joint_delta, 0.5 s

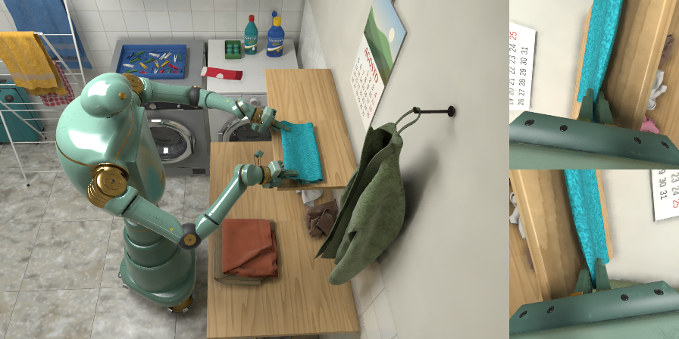R joints 56 23 -45 91 37 -65 -36, 669 -113 1280, 89 26 -37, 37 5 93, 8. L joints 57 26 -48 92 37 -64 -32, 665 117 1281, 89 -26 -37, -37 4 -93, 7. Torso joints 525. Base. Camera 430 -968 2450, 6 60 -80, 100 -6 3

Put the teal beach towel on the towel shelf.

R501501500500502500499503 L501499500499501500499515 B500500500
